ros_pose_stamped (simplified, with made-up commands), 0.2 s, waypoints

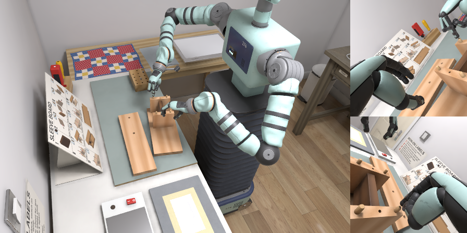R 421 -115 1007, 19 28 -94, 74 59 33, 0, tips 18 37 68, 14 40 105, 5 36 63. L 408 81 1042, 26 -25 -93, -83 44 -35, 36, tips 13 -15 105, 18 -64 106, 4 -64 105. Base. Camera 721 860 1867, -28 -65 -70, -93 35 5
right_pose: {position: {x: 0.4214, y: -0.1152, z: 1.0074}, orientation: {x: 0.418, y: 0.892, z: 0.171, w: 0.029}}
right_gripper: {position: 0.0000}
right_thumb: {thumb_x: 0.0181, thumb_y: 0.0366, thumb_z: 0.0676}
right_index: {index_x: 0.0144, index_y: 0.0403, index_z: 0.1046}
right_middle: {middle_x: 0.0051, middle_y: 0.0364, middle_z: 0.0628}
left_pose: {position: {x: 0.4079, y: 0.0808, z: 1.0421}, orientation: {x: -0.497, y: 0.848, z: -0.178, w: 0.048}}
left_gripper: {position: 0.0361}
left_thumb: {thumb_x: 0.0128, thumb_y: -0.0150, thumb_z: 0.1047}
left_index: {index_x: 0.0181, index_y: -0.0636, index_z: 0.1056}
left_middle: {middle_x: 0.0036, middle_y: -0.0638, middle_z: 0.1054}
base: {forward: 0.0000, left: 0.0000, turn_left: 0.000}

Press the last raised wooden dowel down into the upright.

right_pose: {position: {x: 0.4209, y: -0.1145, z: 1.0066}, orientation: {x: 0.419, y: 0.892, z: 0.171, w: 0.029}}
right_thumb: {thumb_x: 0.0181, thumb_y: 0.0367, thumb_z: 0.0676}
right_index: {index_x: 0.0143, index_y: 0.0400, index_z: 0.1049}
right_middle: {middle_x: 0.0051, middle_y: 0.0364, middle_z: 0.0627}
left_pose: {position: {x: 0.4079, y: 0.0807, z: 1.0420}, orientation: {x: -0.497, y: 0.848, z: -0.178, w: 0.049}}
left_gripper: {position: 0.0365}
left_thumb: {thumb_x: 0.0125, thumb_y: -0.0143, thumb_z: 0.1048}
left_index: {index_x: 0.0181, index_y: -0.0635, index_z: 0.1056}
left_middle: {middle_x: 0.0034, middle_y: -0.0644, middle_z: 0.1057}
base: {forward: 0.0000, left: 0.0002, turn_left: -0.001}
